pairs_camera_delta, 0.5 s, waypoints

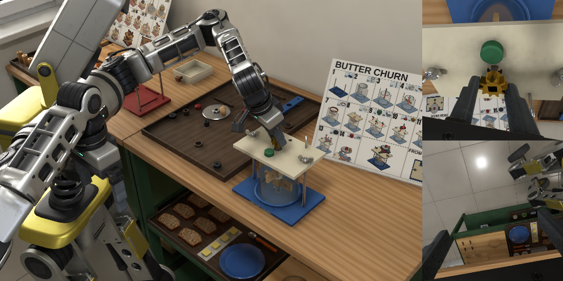R -212 100 989, 7 81 58, -71 -37 60, 110. L 173 -7 1313, 41 62 66, -45 -49 74, 33. Base. Camera 970, -7 -81 -58

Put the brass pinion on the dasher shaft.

R: position x=+0 y=+0 z=+0 | L: position x=+0 y=+7 z=+4 rotation rx=+0.0 ry=+0.0 rz=+0.0 grip=-6 | base forward=+0 left=+0 turn_left=+0.0
